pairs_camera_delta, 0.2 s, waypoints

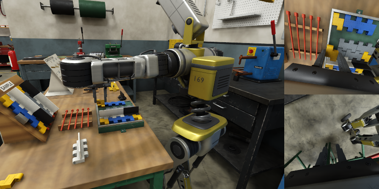R 247 -119 1110, -2 94 34, 23 34 -91, 28. L -214 27 800, -3 94 34, 97 -6 24, 38. Base. Camera 412, 2 -94 -34

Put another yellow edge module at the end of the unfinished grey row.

L: position x=+4 y=+11 z=+24 rotation rx=+0.7 ry=-3.2 rz=-1.4 grip=-10
